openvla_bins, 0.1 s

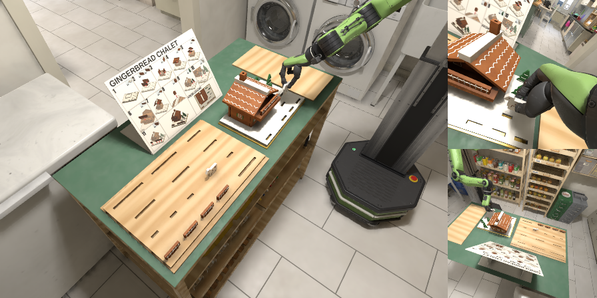R 250 -257 1113, -9 72 68, -76 -49 42, 4, tips 15 36 125, 24 54 126, 6 56 125, -10 43 56. Base. Camera 836, -1 -62 -78

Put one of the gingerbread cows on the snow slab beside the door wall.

128 133 134 128 128 128 0 128 128 128 128 128 128 128 128 128 128 128 128 128 128 128
